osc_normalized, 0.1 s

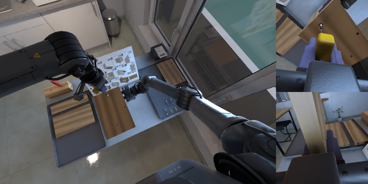R 466 38 207, 0 100 2, 100 0 0, 20. L 463 58 435, -2 -2 -100, -81 -59 3, 26. Base. Camera 209 -21 962, 30 -13 -94, -40 -92 0

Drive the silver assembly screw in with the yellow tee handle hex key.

[0.000, 0.000, 0.000, 0.000, 0.000, 0.000, 0.99, 0.000, 0.000, 0.000, 0.000, 0.000, 0.000, 1.00, 0.000, 0.000, 0.000]
